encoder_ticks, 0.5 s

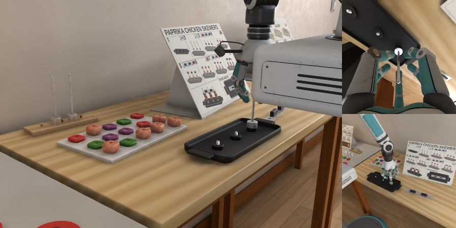R joints 34 20 136 0 25 70, 361 -200 104, 0 0 -100, -23 -97 0, 45, tips 0 -30 147, 29 -10 147, 18 25 147, -18 25 146, -29 -9 146. Torso joints 780. Base. Camera -70 669 334, 61 -74 -29, -77 -64 0
2430,2272,3591,2046,2327,2844,45,0,-30,147,29,-10,147,18,25,147,-18,25,146,-29,-9,146,780,0,0,2048

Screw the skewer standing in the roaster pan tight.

2432,2318,3537,2050,2402,2484,45,0,-30,146,29,-9,147,18,24,147,-18,25,146,-30,-10,146,780,0,0,2048
